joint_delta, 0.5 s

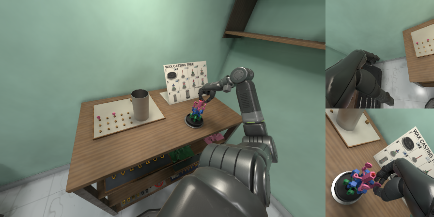R joints -30 55 82 101 79 -95 -28, 240 -643 167, 5 -8 -100, 100 2 4, 10, tips 15 34 124, 23 60 125, 6 59 125, -10 40 66, -21 39 60. L joints 140 20 -67 88 97 -115 71, 367 50 510, 0 1 -100, -100 0 0, 96, tips 15 12 123, 21 -106 124, 4 -106 125, -13 -107 122, -28 -104 102. Torso joints 250. Head -49 37. Camera 95 -68 530, 48 -60 -64, -75 -66 6

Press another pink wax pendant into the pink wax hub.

R510553509506512469574506t500496500i500503500m500503500r500500499l500500500
